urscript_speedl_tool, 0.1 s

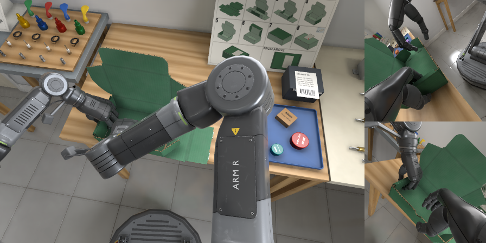R -181 638 266, 0 100 6, -1 -6 100, 40, tips 15 16 124, 21 70 126, 4 71 125, -12 73 121, -28 79 110. L -282 710 357, 2 100 0, -97 2 23, 7, tips 15 -34 124, 21 -56 124, 4 -57 125, -12 -57 121, -27 -56 110. Base. Camera 1528, -1 89 46, 100 1 0

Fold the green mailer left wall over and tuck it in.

speedl(in_tool([0.076, 0.007, 0.000, -0.70, -0.01, -0.05]), a=5) # right
rq_move(169) # right
set_thumb([0.007, -0.010, 0.004]) # right
set_index([0.000, 0.000, 0.000]) # right
set_middle([0.000, 0.000, 0.000]) # right
set_ring([0.000, 0.000, 0.000]) # right
set_little([0.000, 0.027, 0.001]) # right
speedl(in_tool([0.000, 0.000, 0.000, 0.00, 0.00, 0.00]), a=5) # left
rq_move(255) # left
set_thumb([0.000, 0.000, 0.000]) # left
set_index([0.000, 0.000, 0.000]) # left
set_middle([0.000, 0.000, 0.000]) # left
set_ring([0.000, 0.000, 0.000]) # left
set_little([0.000, 0.000, 0.000]) # left
set_base([0.000, 0.000, 0.00])
